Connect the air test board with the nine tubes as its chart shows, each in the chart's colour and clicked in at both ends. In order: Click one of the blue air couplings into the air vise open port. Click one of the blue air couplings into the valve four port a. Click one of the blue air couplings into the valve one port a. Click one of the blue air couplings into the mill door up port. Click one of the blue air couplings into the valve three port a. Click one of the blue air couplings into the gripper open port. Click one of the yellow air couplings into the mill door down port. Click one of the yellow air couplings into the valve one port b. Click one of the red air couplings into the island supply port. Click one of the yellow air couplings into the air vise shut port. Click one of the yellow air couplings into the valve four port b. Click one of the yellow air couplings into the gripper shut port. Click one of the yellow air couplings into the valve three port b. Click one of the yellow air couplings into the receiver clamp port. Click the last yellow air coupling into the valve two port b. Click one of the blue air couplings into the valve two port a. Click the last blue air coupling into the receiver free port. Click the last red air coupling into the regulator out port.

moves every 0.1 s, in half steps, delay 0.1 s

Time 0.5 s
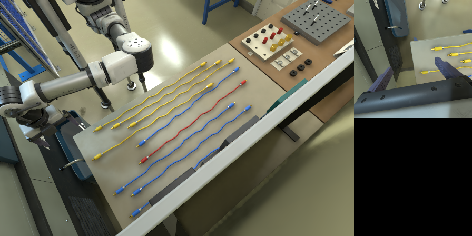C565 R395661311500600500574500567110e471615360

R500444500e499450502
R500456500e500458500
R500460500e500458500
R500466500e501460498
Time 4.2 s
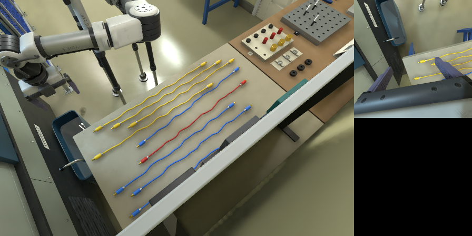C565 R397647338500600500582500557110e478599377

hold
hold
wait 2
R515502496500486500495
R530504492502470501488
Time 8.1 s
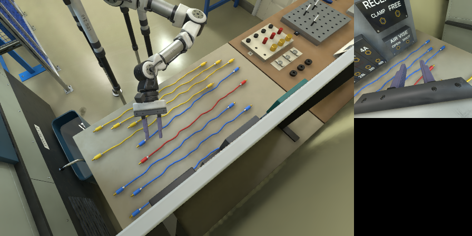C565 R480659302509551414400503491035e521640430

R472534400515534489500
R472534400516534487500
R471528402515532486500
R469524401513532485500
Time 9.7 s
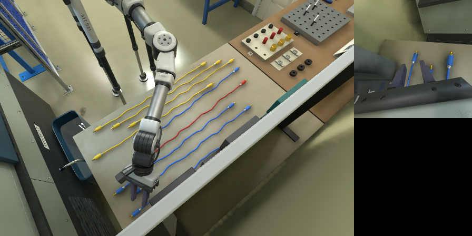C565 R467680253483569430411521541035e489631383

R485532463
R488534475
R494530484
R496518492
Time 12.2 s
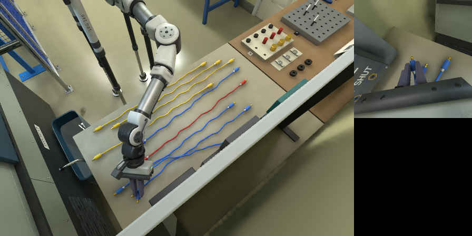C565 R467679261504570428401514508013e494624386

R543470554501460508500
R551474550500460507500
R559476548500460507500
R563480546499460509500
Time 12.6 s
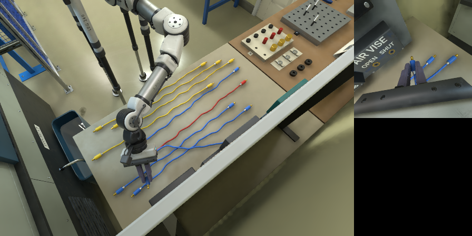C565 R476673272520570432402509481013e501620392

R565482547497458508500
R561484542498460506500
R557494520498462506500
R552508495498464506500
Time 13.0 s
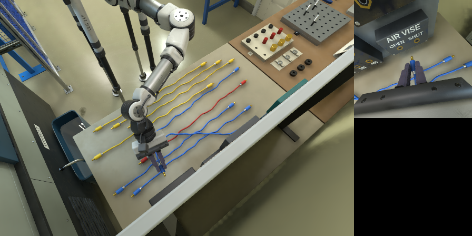C565 R489669281534571438411503454013e507619398

R543514474498474503500
R531508470499488502500
R517502480
hold
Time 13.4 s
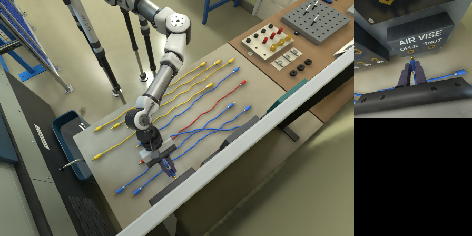C565 R497671276542571443419500441013e503620394

R501500498498500499500
hold
hold
hold
R502500497
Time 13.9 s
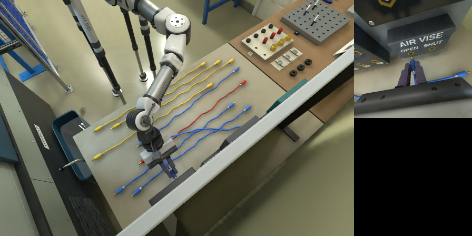C565 R497671276542571443419500441013e503621394

R505502493
R506502492
R507502493
R506502492
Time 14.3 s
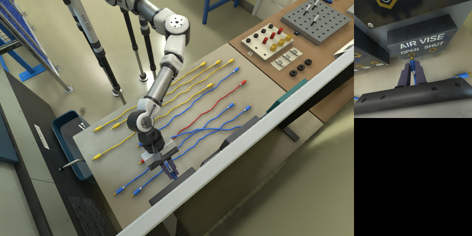C565 R499671274542571443419500441013e502621393

R506502492
R506500492
R506500492
R507500490
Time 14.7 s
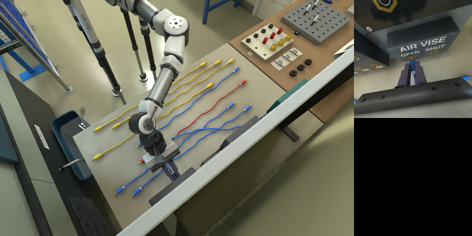C565 R500672273542571443419500441013e501621393

R508500489
R508500489
R508500489
R509500487
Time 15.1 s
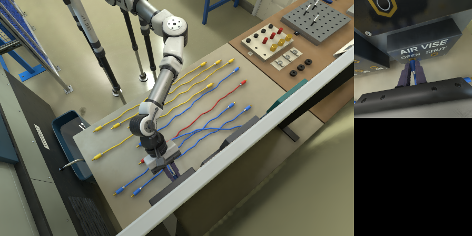C565 R500672272542571444419500441013e500621391

R510500485
R511500484
R511500484
hold
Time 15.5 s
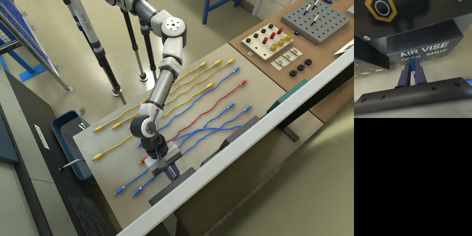C565 R501672271542572444419501441013e499622390

hold
R508500489
R506500492
R503500495
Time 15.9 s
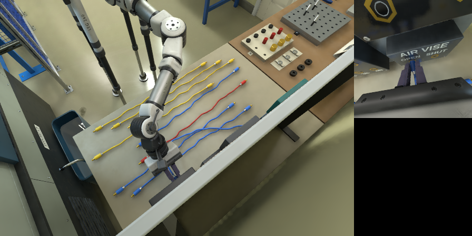C565 R501672271541572444419501441013e499622390

R502500497
hold
R502500497
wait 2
R500500500
R499500502
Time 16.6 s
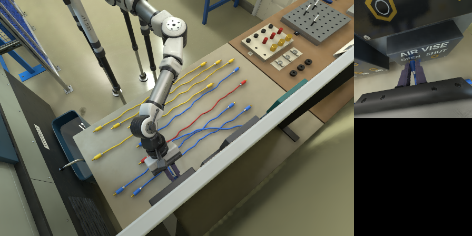C565 R501672271542571443419500441013e500622391

hold
hold
R499498502500500500515
R499498502500500500511
hold
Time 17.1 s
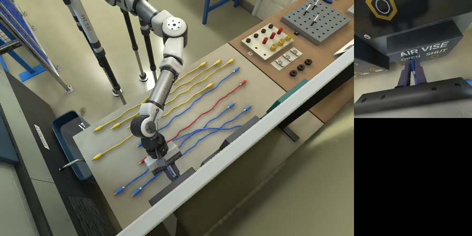C565 R501672271542571443419500441013e500622391

hold
R500500500
hold
hold
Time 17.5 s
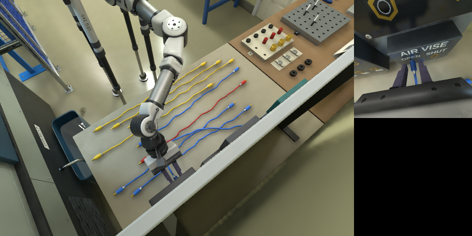C565 R501671271542571443419500441028e500622391

hold
hold
hold
R491486513500498500500
R485470529500496500515
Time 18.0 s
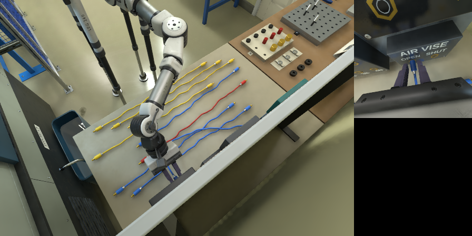C565 R501672271542571443419500441024e500622391

R503460551498492499500
R535466568495488497500
R568484574493484495500
R587504571495482494500e547496565
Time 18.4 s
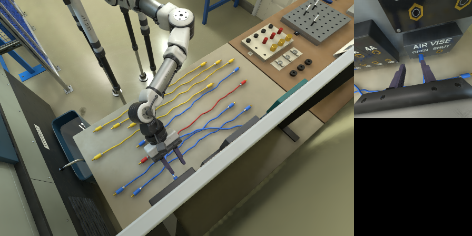C565 R504664282546568444423500436039e506618398

R597514570496482495500e543496564
R596512572495482494500
R596510572495482494500
R595512571495482494500
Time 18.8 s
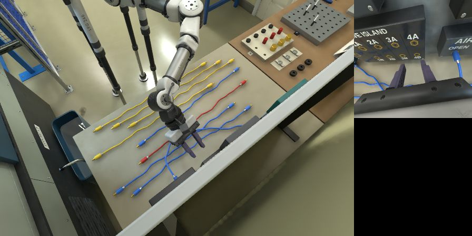C565 R523667297556564448432500427039e516617411

R596512572495480494500
R595512574496480492500
R595512574496482492500e522502559
R595514574496482492500
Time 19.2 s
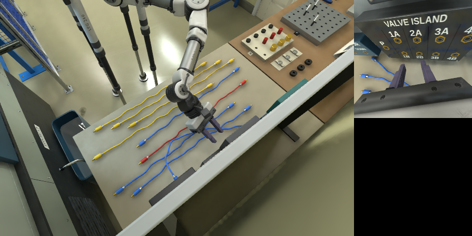C565 R542669311566559454442500418039e522620424

R595512574496482492500
R595508574496480492500
R596508576497482493500
R597512575497482493500e508506547
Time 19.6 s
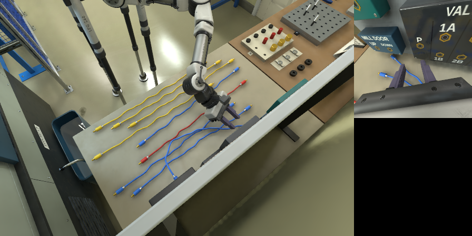C565 R562671326574554461453500412039e525621436

R596522562497484493500e504510532
R587530543497486493500e501516520
R564536520
R538534502
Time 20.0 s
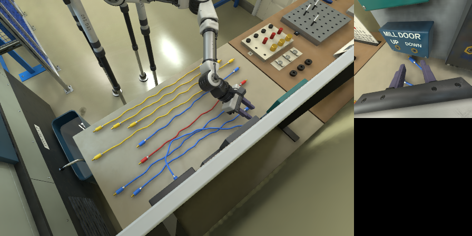C565 R581676338580550468463500407039e526623444

R516518494
R504508498
hold
hold
R486496500498502506493
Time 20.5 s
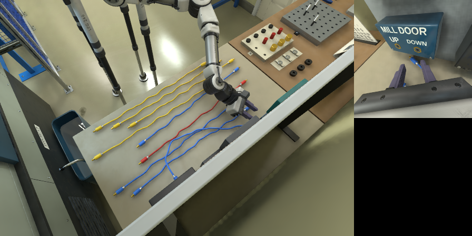C565 R584679337580550468463501407039e526627443

R474490499500504514500
R460482499498506523500
R450478499499508529500
R447482499500510532500
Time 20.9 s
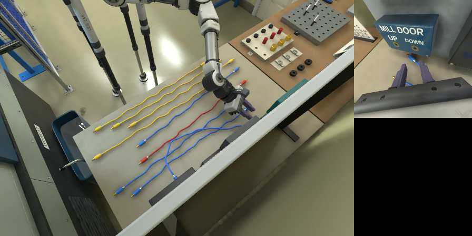C565 R579678337575557466461497408032e526625445

R452490496501510530500
R474510492501508520500
R497526491
R506526495
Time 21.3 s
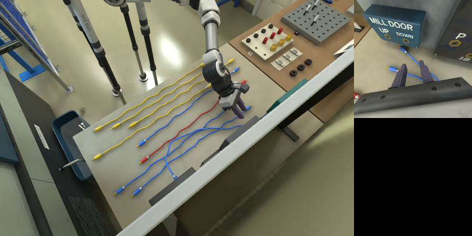C565 R570676336561570462457489411032e527622448

hold
hold
R500500500
R503502500500498500504
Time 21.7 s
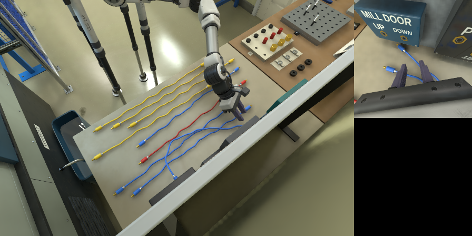C565 R571679336560570462456489411032e527624447

R508504499499496494500
R516506501499494487500
R525510503499490480500e498506482
R534514504500488476500
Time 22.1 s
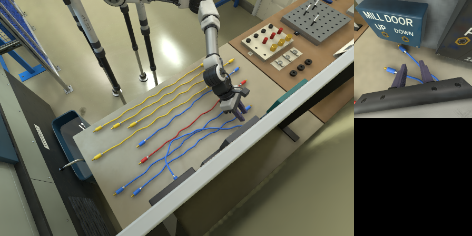C565 R573680336563568463458490410033e527625446

R537514504501486474500
R537514506501486474500
R536512501500490478500
R538516497501492481500
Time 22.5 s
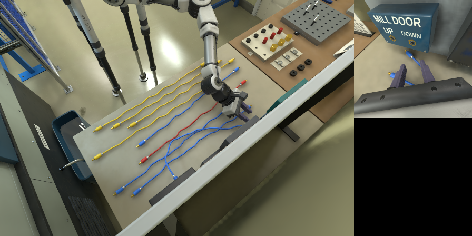C565 R580682336577556469465497406036e526627441

R537518492e495498469
R536520491501498496500e495488469
R538514490e495490472
R534516490
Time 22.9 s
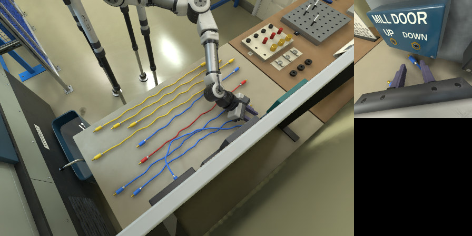C565 R588686335583549473469500405036e524628436

R530514492
R523510494
R514506498
hold
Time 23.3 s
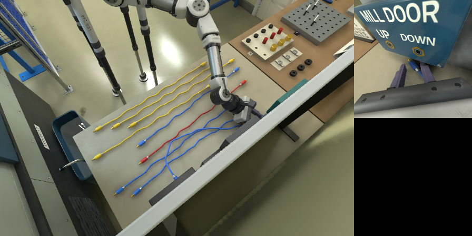C565 R594689334583549473469500405036e523629432

hold
R500500500500500500464
R500500500
hold
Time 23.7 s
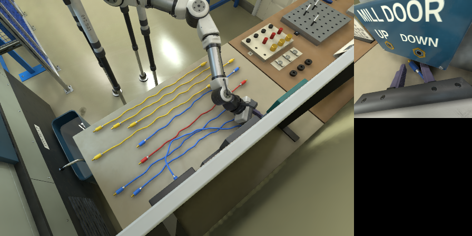C565 R595689333583549473469500405034e523630431

hold
hold
hold
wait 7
R486498510
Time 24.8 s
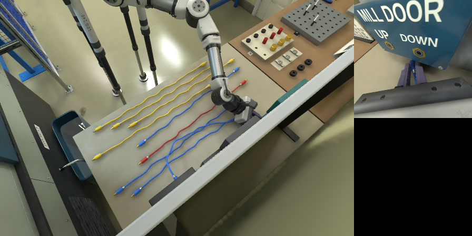C565 R595689333583549473469500405013e523630431

R472494519
R462490527
R459490530
R458492529
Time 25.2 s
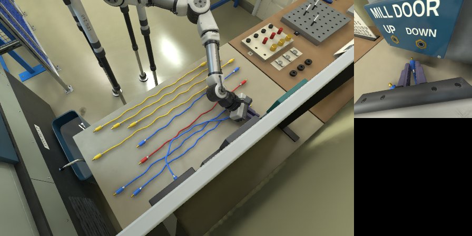C565 R589688338583549473469500405013e525629436

R460492526
R460482509500504500500e505484518
R455472488500508500500e503474509
R437458471500514500500e502468497
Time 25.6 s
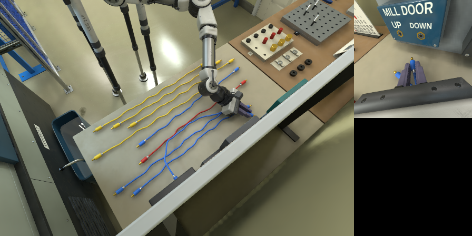C565 R580685341582549471467500406013e526626443

R418448460500518500500
R407442455500522500500
R405446451500522500500
R406450446500522500500
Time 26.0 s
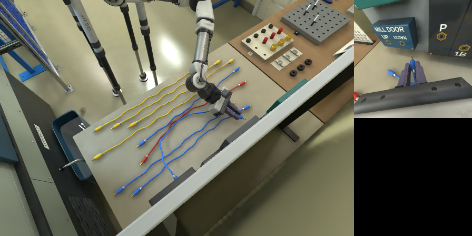C565 R563674333578549461455500411013e526620442

R404452443502524501500
R403456440502524501500e492464465
R404460438500524500500e490466459
R404464435500522500500e487476452
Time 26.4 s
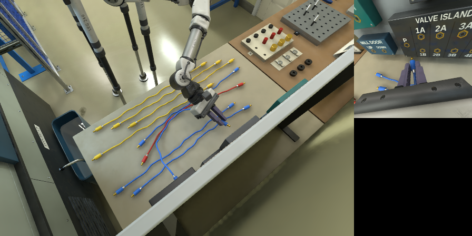C565 R544665321570549449441501419013e525614437

R404468435499524502500e485486451
R401470436499524502500e484484453
R405472434500524500500
R429484426500522500500
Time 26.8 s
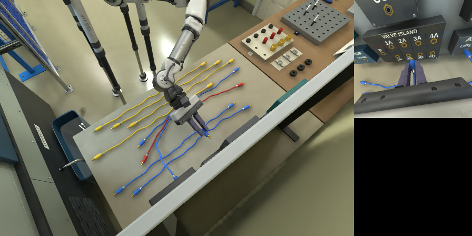C565 R524658308561549437428500430013e522610428

R466498423500522500500
R500506434499516502500
R518504454
R516502477
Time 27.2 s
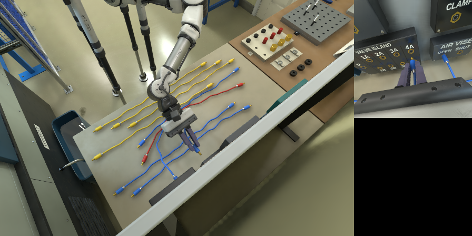C565 R518658294552549430420500440013e519611418

hold
hold
hold
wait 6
R502500497
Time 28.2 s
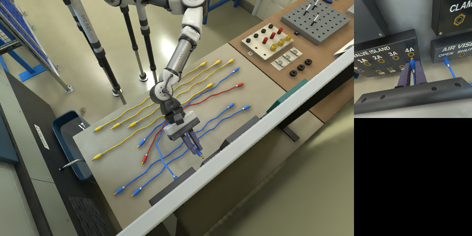C565 R519658292552549430420500440013e518612417

R505500493
R507500490
R507498490e496492492
R507498490
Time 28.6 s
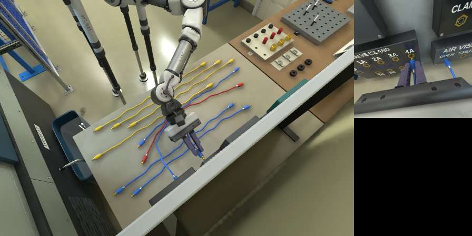C565 R520658291552549430420500440013e518612416

R507498490
R506502492
R509500491
R508500489
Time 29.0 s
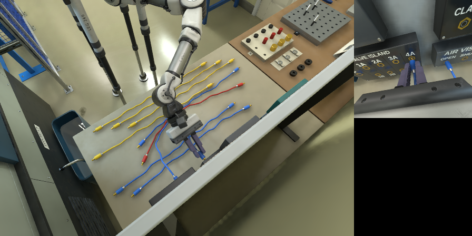C565 R521657289552549430420500440013e517611415

R508500489
R508500489
R510502485
R511502484
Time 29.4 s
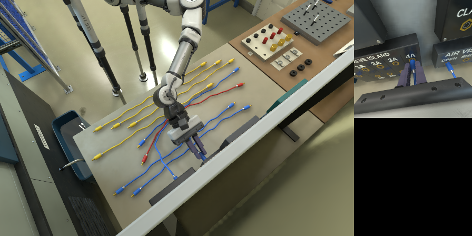C565 R522657288552550431420500440013e517611414

R511502484
R510502485
hold
R508502489
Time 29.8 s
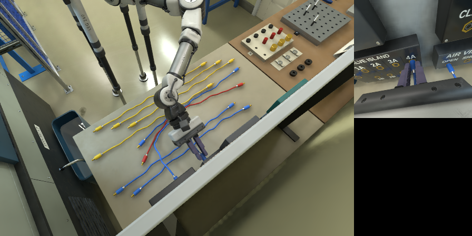C565 R523657287552550431420500440013e516612413

R506502492
R503502495
R501502498
hold
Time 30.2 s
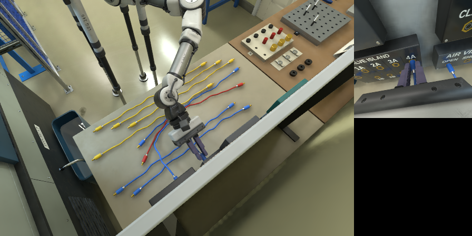C565 R523657287552550431420500440013e517612414

hold
R498500499
R497500500
hold
hold
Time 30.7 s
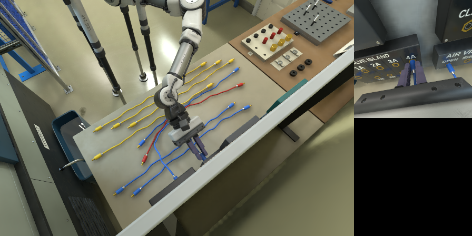C565 R523657287552549430420500440013e517612414

R499500502501500498514
R499500502501500498510
hold
hold
hold
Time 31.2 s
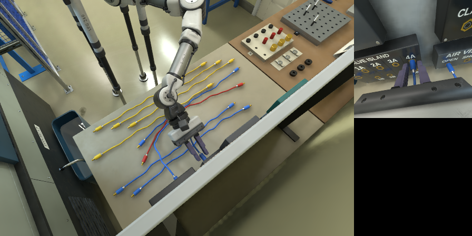C565 R523657288552549430420500440023e517612414

R500500500
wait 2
R488492514500504500500
R476480527502508501506
R468458536503516502500e517460546
